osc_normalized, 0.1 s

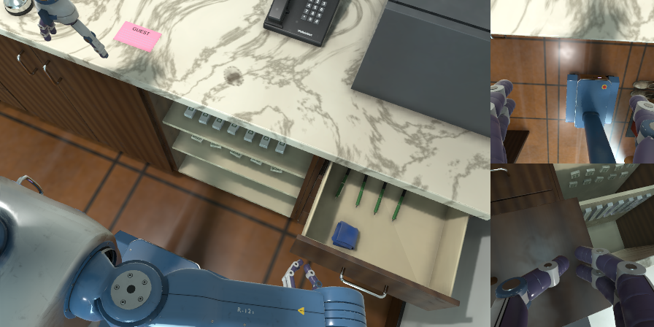R 332 -477 82, 88 25 -40, -16 96 25, 6, tips 0 -12 146, 12 11 147, -12 11 147. L 546 225 422, 0 0 -100, 0 -100 0, 126, tips 0 75 145, 12 -74 147, -12 -74 147. Camera 108 -401 1208, 36 15 -92, 40 -92 0

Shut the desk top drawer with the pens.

[0.025, 0.005, 0.000, 0.000, 0.000, 0.000, 0.90, 0.000, 0.000, 0.000, 0.000, 0.000, 0.000, 0.000, 0.000, 0.000, 0.000, 0.000, 0.000, 0.000, 0.000, 0.000, -1.00, 0.000, 0.000, 0.000, 0.000, 0.000, 0.000, 0.000, 0.000, 0.000]
